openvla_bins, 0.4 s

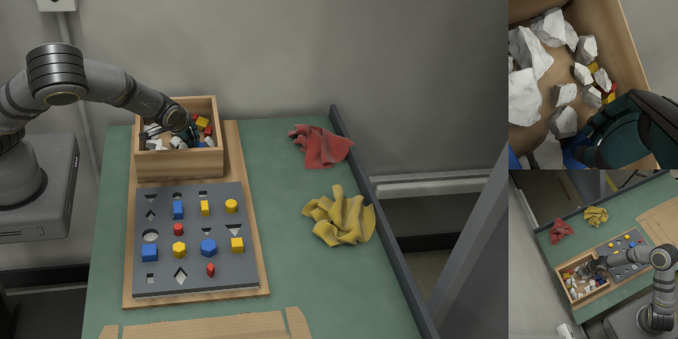R -160 -68 1319, 30 71 64, 1 -67 74, 11, tips 12 26 105, 18 51 105, 4 48 105. Base. Camera 897, 5 -74 -67

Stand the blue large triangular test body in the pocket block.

125 128 128 128 128 128 0 128 128 128 128 128 128 128 128 128 128 128 128
